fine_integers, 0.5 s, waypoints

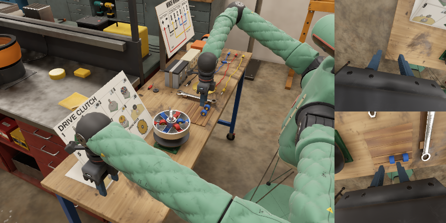R 547 81 93, 1 0 -100, 4 -100 0, 34. L 612 723 198, 0 0 -100, 0 -100 0, 46. Base. Camera 254 1045 807, 36 -70 -61, -90 -44 -2
54719,8111,9312,-31363,-692,-97,3397,61175,72269,19829,31403,31,42,4613,0,0,0

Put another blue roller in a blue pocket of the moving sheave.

54537,7033,8344,-31429,-201,31,3397,61189,72384,19770,31396,33,31,4613,-2,-9,-5
